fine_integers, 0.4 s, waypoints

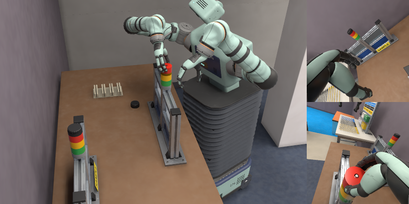R 458 65 371, -25 36 -90, 82 57 1, 42, tips 13 12 104, 18 66 105, 3 67 105. L 557 332 464, 1 6 -100, -99 14 0, 59, tips 10 -4 104, 18 -76 105, 4 -75 105. Base. Camera 1294 1134 1142, -47 -66 -58, -81 58 0
45770,6518,37094,-12588,-24203,-2984,4167,1317,1203,10428,1793,6555,10538,336,6705,10514,55726,33158,46379,-20333,23353,669,5922,982,-374,10394,1772,-7565,10511,399,-7547,10478,0,0,0

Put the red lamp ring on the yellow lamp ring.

45748,6501,35777,-12581,-24199,-2984,2687,1365,2822,10146,1760,5508,10309,391,6030,10392,55735,33164,46376,-20332,23352,667,5898,997,-319,10394,1750,-7510,10556,391,-7502,10487,2,3,0
